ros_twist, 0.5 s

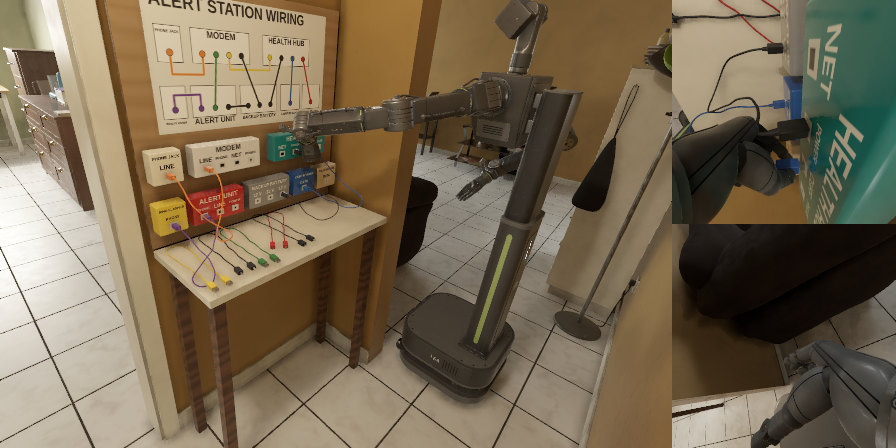R 207 -222 819, -3 94 -33, 70 -21 -68, 81, tips 13 -10 103, 18 89 104, 3 89 105, -11 90 102, -24 88 86. L 541 515 1055, 60 -79 -13, 18 -2 98, 1, tips 10 -31 103, 15 -50 106, 6 -38 52, -9 -36 47, -18 -35 43. Base. Camera -379 1409 1386, 59 -68 -44, -73 -68 7

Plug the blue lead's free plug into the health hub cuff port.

right_twist: {linear: {x: 0.000, y: 0.000, z: 0.000}, angular: {x: 0.00, y: 0.00, z: 0.00}}
right_gripper: {position: 0.081}
right_thumb: {thumb_x: 0.000, thumb_y: 0.000, thumb_z: 0.000}
right_index: {index_x: 0.000, index_y: 0.000, index_z: 0.000}
right_middle: {middle_x: 0.000, middle_y: 0.000, middle_z: 0.000}
right_ring: {ring_x: 0.000, ring_y: 0.000, ring_z: 0.000}
right_little: {little_x: 0.000, little_y: 0.000, little_z: 0.000}
left_twist: {linear: {x: 0.006, y: -0.002, z: 0.003}, angular: {x: -0.01, y: 0.09, z: 0.05}}
left_gripper: {position: 0.000}
left_thumb: {thumb_x: 0.004, thumb_y: -0.001, thumb_z: 0.000}
left_index: {index_x: 0.000, index_y: 0.000, index_z: 0.000}
left_middle: {middle_x: 0.000, middle_y: 0.000, middle_z: 0.000}
left_ring: {ring_x: 0.000, ring_y: 0.000, ring_z: 0.000}
left_little: {little_x: 0.000, little_y: 0.000, little_z: 0.000}
cmd_vel: {linear: {x: 0.000, y: 0.000}, angular: {z: 0.000}}
